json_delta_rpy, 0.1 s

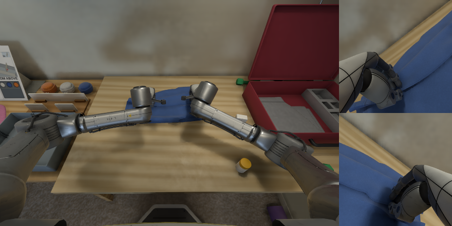R 691 -129 829, 14 0 -99, 99 0 14, 6, tips 17 40 132, 24 61 134, 7 64 134, -11 67 131. L 670 95 827, 14 0 -99, -99 -1 -14, 6, tips 17 -41 132, 24 -61 134, 6 -64 134, -11 -67 131. Base. Head 0 50. Camera 133 0 1404, 63 0 -77, 0 -100 0

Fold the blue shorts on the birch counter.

{"right": {"position": {"x": 0.0, "y": 0.0, "z": -0.6}, "grip": 0.07, "thumb": {"thumb_x": 0.5, "thumb_y": 6.2, "thumb_z": -2.3}, "index": {"index_x": -0.4, "index_y": -4.6, "index_z": -1.2}, "middle": {"middle_x": 0.0, "middle_y": -2.6, "middle_z": -0.7}, "ring": {"ring_x": 0.0, "ring_y": -3.0, "ring_z": 0.0}}, "left": {"position": {"x": -0.1, "y": 0.1, "z": -1.0}, "grip": 0.15}}
